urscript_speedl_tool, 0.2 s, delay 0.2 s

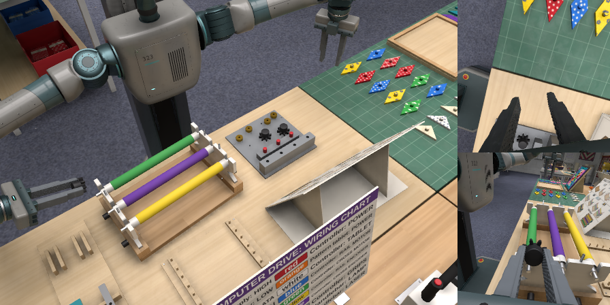R -465 848 618, 74 35 57, 61 1 -79, 28. L 302 842 1121, 0 100 0, 86 0 -51, 45. Base. Camera 1902, -4 76 65, 100 6 0

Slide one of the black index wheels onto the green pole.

speedl(in_tool([-0.104, -0.004, -0.051, 0.03, 0.50, -0.01]), a=5) # right
rq_move(255) # right
speedl(in_tool([0.000, 0.000, 0.000, 0.00, 0.00, 0.00]), a=5) # left
rq_move(165) # left
set_base([0.000, 0.000, 0.00])
